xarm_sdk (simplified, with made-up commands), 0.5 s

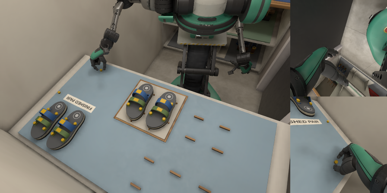R 309 -569 871, 12 -1 -99, 19 -98 4, 13, tips 15 27 125, 16 67 126, 6 43 74, -10 40 66, -21 39 59. L 12 275 653, -77 -19 -61, -25 -78 57, 96, tips 15 12 123, 21 -106 124, 4 -106 125, -13 -107 122, -28 -104 102. Base. Camera 969 -100 1596, -55 -19 -81, -18 98 -10
right.set_servo_cartesian([308.6, -569.2, 870.9, 177.8, -6.8, 11.5])
right.set_gripper_position(119)
right.move_thumb(14.8, 26.8, 124.6)
right.move_index(15.5, 67.5, 125.6)
right.move_middle(5.8, 43.0, 73.5)
right.move_ring(-9.7, 40.1, 65.7)
right.move_little(-21.3, 38.7, 59.4)
left.set_servo_cartesian([11.6, 275.1, 652.6, 137.2, 33.6, -45.1])
left.set_gripper_position(850)
left.move_thumb(15.1, 12.0, 123.1)
left.move_index(21.1, -105.7, 124.2)
left.move_middle(4.0, -106.2, 125.3)
left.move_ring(-12.5, -106.9, 121.5)
left.move_little(-28.1, -104.4, 102.2)
base.move(0.0, 0.0, 0.0)

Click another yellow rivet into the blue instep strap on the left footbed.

right.set_servo_cartesian([308.4, -569.1, 865.3, 177.8, -6.9, 11.6])
right.set_gripper_position(101)
right.move_thumb(15.2, 29.7, 124.5)
right.move_index(15.4, 64.7, 125.6)
right.move_middle(5.7, 43.1, 73.7)
right.move_ring(-9.7, 40.0, 65.7)
right.move_little(-21.2, 38.7, 59.5)
left.set_servo_cartesian([11.5, 275.1, 652.6, 137.2, 33.6, -45.1])
base.move(-0.1, 0.1, 0.0)
